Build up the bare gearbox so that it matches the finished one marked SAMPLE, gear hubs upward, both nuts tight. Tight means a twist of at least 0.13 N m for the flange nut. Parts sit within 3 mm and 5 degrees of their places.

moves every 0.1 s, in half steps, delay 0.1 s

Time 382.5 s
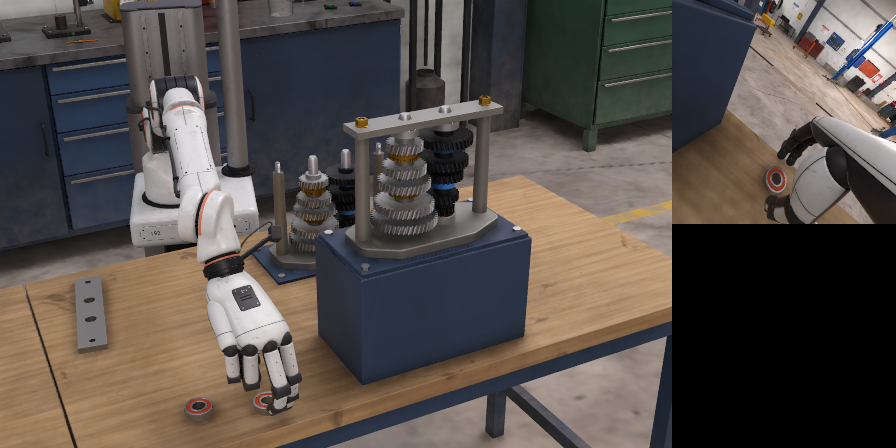C525 R466708541500600500554500416064t521524676i534609678m509609678r486557594l470556585e418627665

hold
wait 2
R500496503
hold
hold
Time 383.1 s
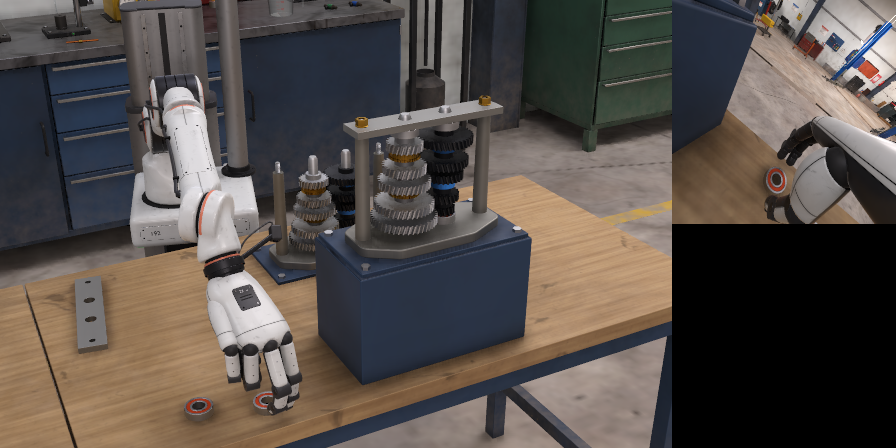C525 R466708541500600500554500416064t521524676i534609678m509609678r486557594l470556585e418626665

R497498503
hold
hold
R497502503
R497508503
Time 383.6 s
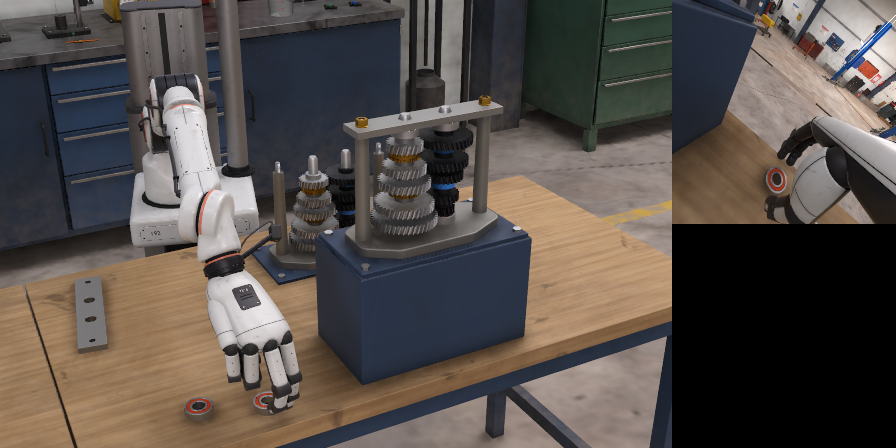C525 R466708541500600500554500416064t521524676i534609678m509609678r486557594l470556585e418626665

R497510500
R497510500
R499508501
R497506503
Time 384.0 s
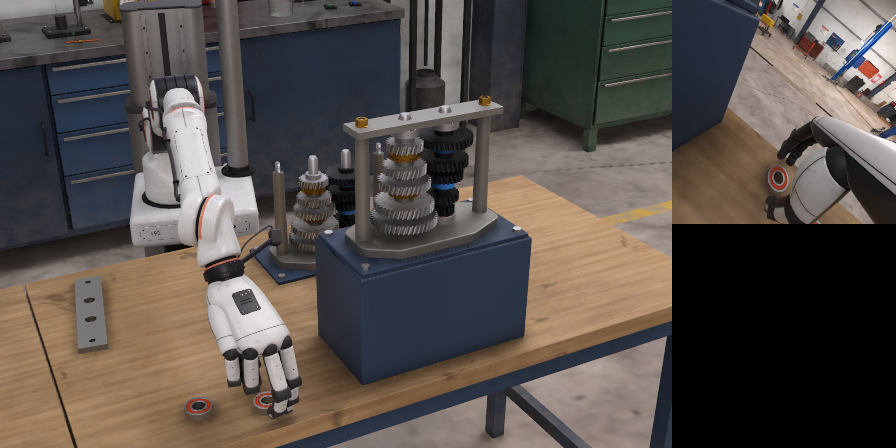C525 R466710541500600500554500416064t521524676i534609678m509609678r486557594l470556585e418627665

R499504501
R499502501
R499502501
R499500501
